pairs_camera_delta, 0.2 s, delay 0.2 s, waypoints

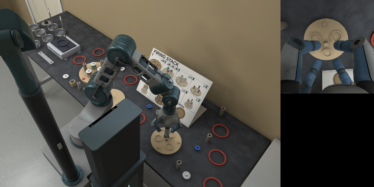R 130 185 1214, -1 67 74, 7 -74 67, 47, tips 0 -33 158, 33 0 157, 0 33 158, -32 0 157. Base. Camera 1907, 0 -67 -74

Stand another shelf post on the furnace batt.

position x=+40 y=+71 z=-65 rotation rx=+0.0 ry=-1.3 rz=-2.2 grip=+1 thumb thumb_x=+0 thumb_y=+0 thumb_z=+0 index index_x=+1 index_y=+0 index_z=+0 middle middle_x=+0 middle_y=+0 middle_z=+0 ring ring_x=-1 ring_y=+0 ring_z=+0 | base forward=+0 left=+0 turn_left=+0.0
